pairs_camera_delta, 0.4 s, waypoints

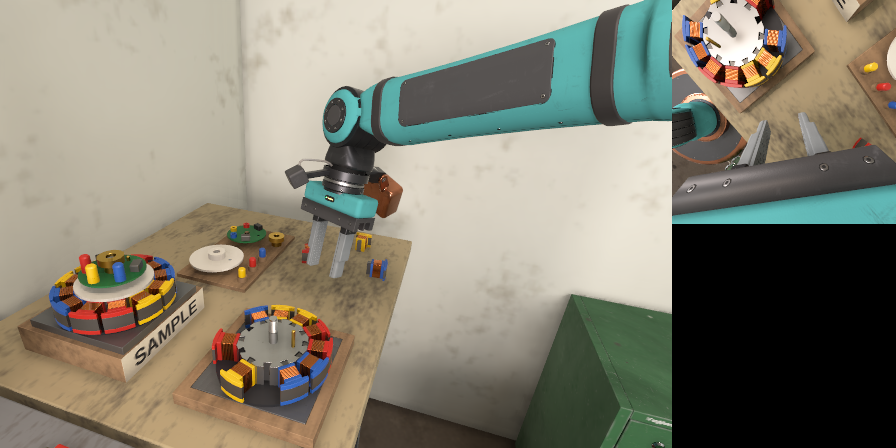R -17 62 618, -22 95 24, -73 -32 60, 40. Base. Camera 408, 6 -91 -42

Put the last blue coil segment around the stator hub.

position x=+48 y=-20 z=+55 rotation rx=+1.9 ry=+30.2 rz=+7.0 grip=+4 | base forward=+0 left=+0 turn_left=+0.0
